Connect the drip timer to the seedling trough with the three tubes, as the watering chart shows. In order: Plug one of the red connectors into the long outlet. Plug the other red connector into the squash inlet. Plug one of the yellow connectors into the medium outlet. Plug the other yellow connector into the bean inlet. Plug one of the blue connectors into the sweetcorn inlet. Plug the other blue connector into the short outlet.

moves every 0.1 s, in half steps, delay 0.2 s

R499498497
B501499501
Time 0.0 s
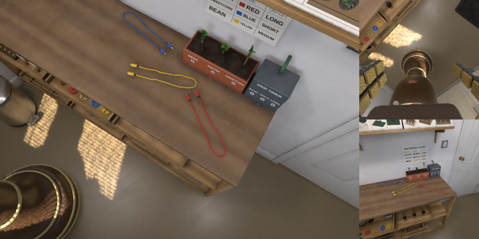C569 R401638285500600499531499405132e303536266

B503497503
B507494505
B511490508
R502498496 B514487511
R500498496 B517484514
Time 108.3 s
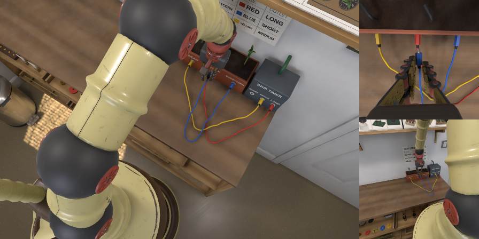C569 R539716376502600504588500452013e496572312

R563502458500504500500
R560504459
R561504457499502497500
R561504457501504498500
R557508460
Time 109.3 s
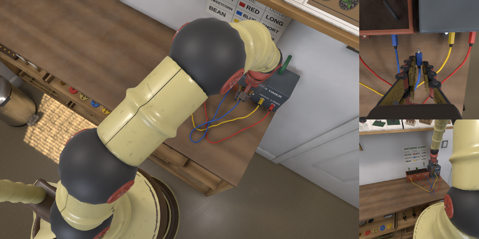C569 R571722357501600503585501448013e514579305

R521522512
R514508513
R505498509
hold
hold
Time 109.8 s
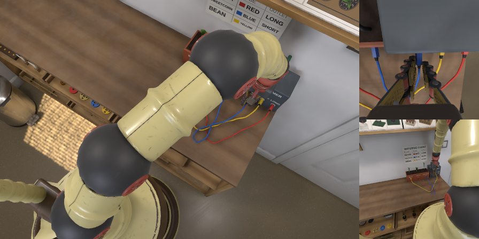C569 R578729358502600503585500448013e518586307

hold
hold
hold
R497496501
R495496502
hold
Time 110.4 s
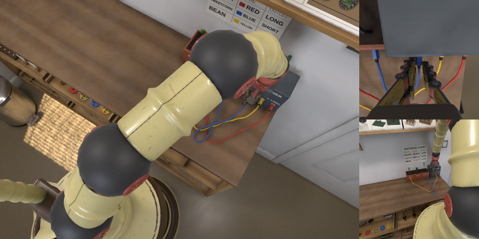C569 R578729359502600503585500448013e518586308

hold
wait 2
R500498500
R501498503
R503498503
R502496505
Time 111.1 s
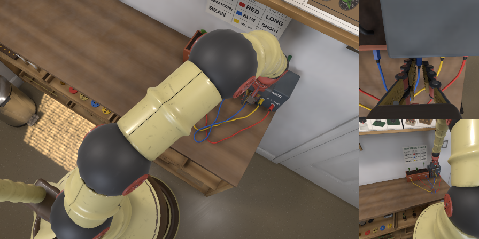C569 R578729359502600503585500448013e518586308

R500496504
R500496504
R501496503
R500496504
R501496507
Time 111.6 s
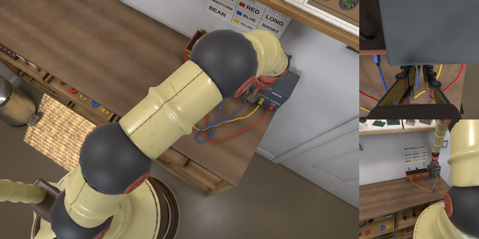C569 R579729360502600503585500448013e519587309

R501496507
R496496498
hold
hold
R497496497
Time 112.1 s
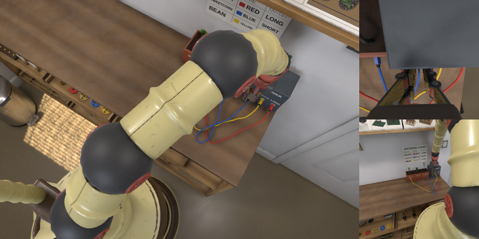C569 R579729361502600503585500448013e519587309

hold
hold
R499494502
R504490506
R503490508
hold
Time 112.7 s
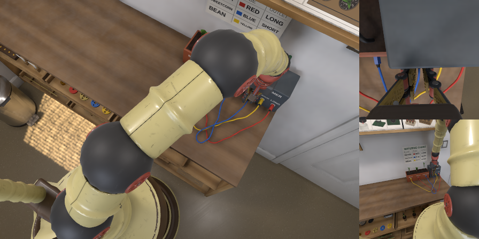C569 R579729361502600503585500448013e519587309

hold
R505492509
R509490510
hold
R507490510
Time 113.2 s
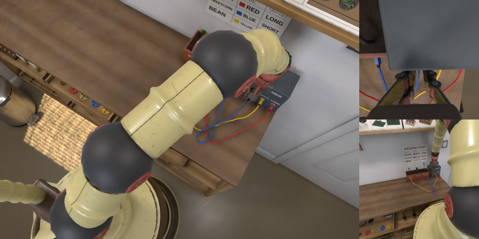C569 R579729361501600502585500448013e519588309

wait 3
R509488510
R510488511
R510488511
hold
hold
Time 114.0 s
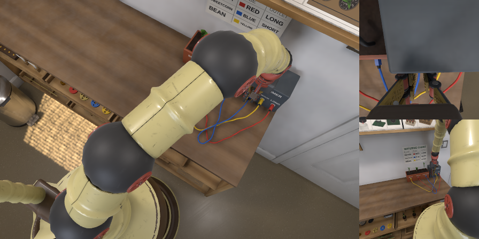C569 R580729362501600502585500448013e520588310

R507488510
R509486510
hold
hold
R508486512
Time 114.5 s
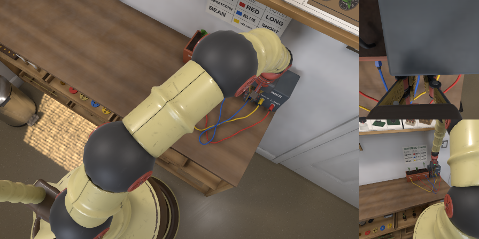C569 R580729362500600501585500448013e520589310

R510486513
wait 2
R504492506
R498496499
R496498498
hold
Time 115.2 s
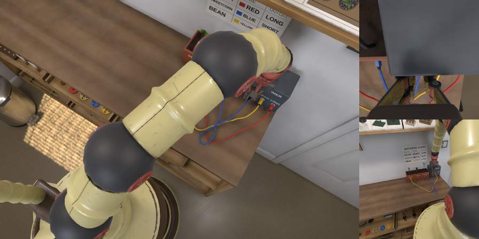C569 R580729362501600502585500448013e520588310

hold
R495498496
R494498495
hold
R494498495
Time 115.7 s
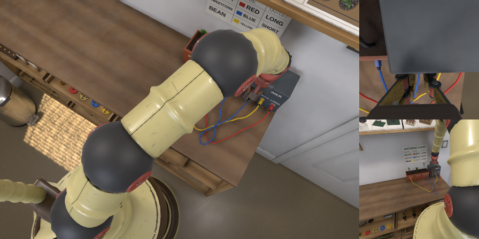C569 R580729362502600503585500448013e519587309

hold
hold
hold
R496496498500500500500
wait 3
R498496499
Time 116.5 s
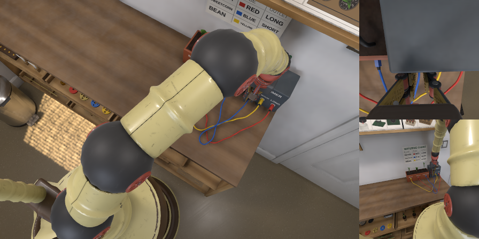C569 R580729362503600504585500448013e519587309

hold
hold
hold
R496496498500500500514
hold
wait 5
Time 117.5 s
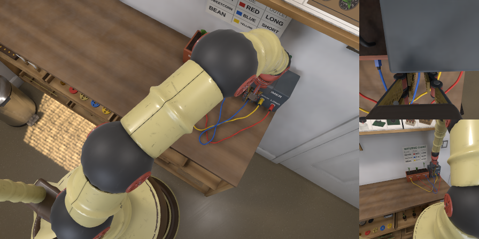C569 R580729362502600504585500448021e519587309

hold
hold
R494486493498500499500
R490472487496500500500
R486454483
R480442476
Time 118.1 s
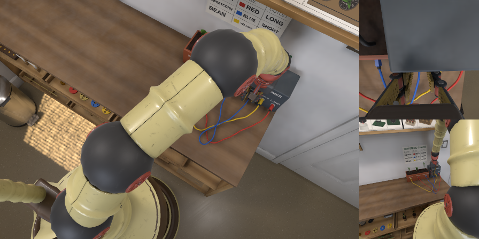C569 R579728362502600503585500448027e519587309

R472440470
R464444468499500502540
R459448469499500502540
R457448468499500502540
R459448469500500500540
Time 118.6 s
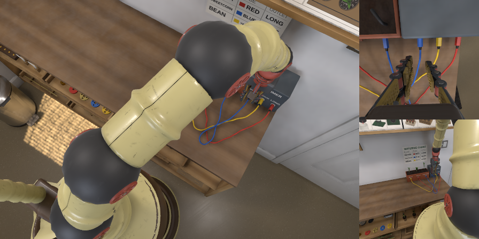C569 R574715355502600502585499448027e512575303

R459450469498500499540
R457452468497500501540
R457452470499500502540
R454454471499500502540
R453456472499500502540
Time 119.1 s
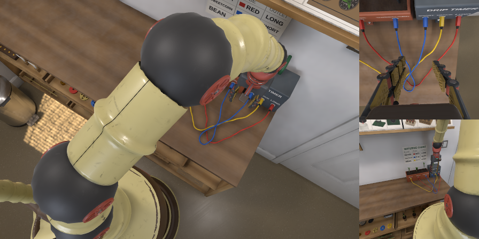C569 R563703347503600502585499448061e502563294

R454460475499500502540
R460466478499500502540
R471476482499500502536
R479484488
hold
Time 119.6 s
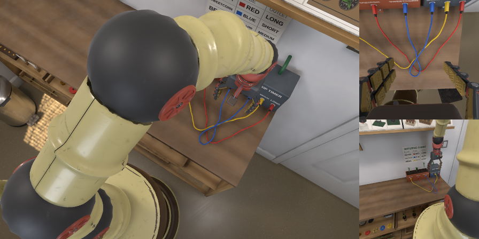C569 R552693340502600502585499448105e491554286

hold
hold
R499496497
hold
hold
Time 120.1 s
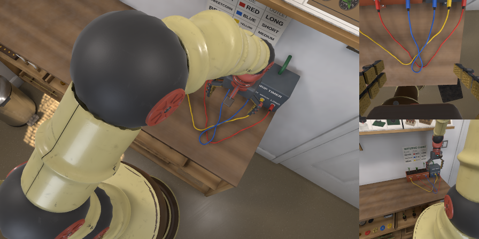C569 R549691339501600502585500448132e489553285

R499496497
R499496497
hold
hold
hold
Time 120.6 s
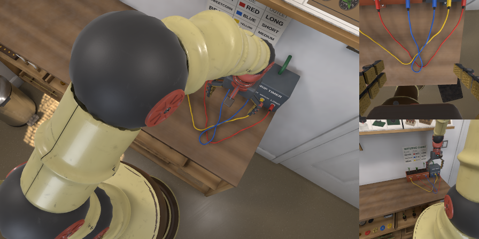C569 R549691339501600502585500448132e489552285

hold
hold
hold
hold
hold
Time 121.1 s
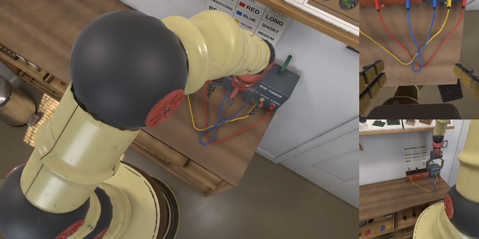C569 R549691339501600502585500448132e489552284

done
